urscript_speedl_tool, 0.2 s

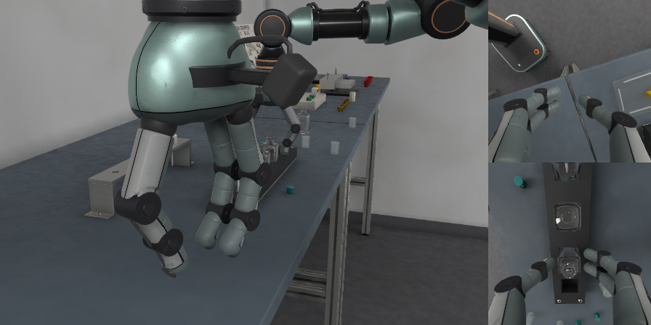R 52 262 1010, 0 100 0, -96 0 28, 43, tips 0 -31 145, 12 29 147, -12 29 147. L -31 152 325, 0 100 0, -64 0 -77, 26, tips 0 22 146, 12 -21 146, -12 -21 147. Base. Camera 1164, 0 28 96, 100 0 0

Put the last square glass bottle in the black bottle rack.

speedl(in_tool([0.002, 0.000, -0.010, 0.00, 0.00, 0.00]), a=5) # right
rq_move(164) # right
set_thumb([0.000, 0.000, 0.000]) # right
set_index([0.000, 0.000, 0.000]) # right
set_middle([0.000, 0.000, 0.000]) # right
speedl(in_tool([0.000, 0.000, 0.000, 0.00, 0.00, 0.00]), a=5) # left
rq_move(202) # left
set_thumb([0.000, 0.000, 0.000]) # left
set_index([0.000, 0.000, 0.000]) # left
set_middle([0.000, 0.000, 0.000]) # left
set_base([0.000, 0.000, 0.00])
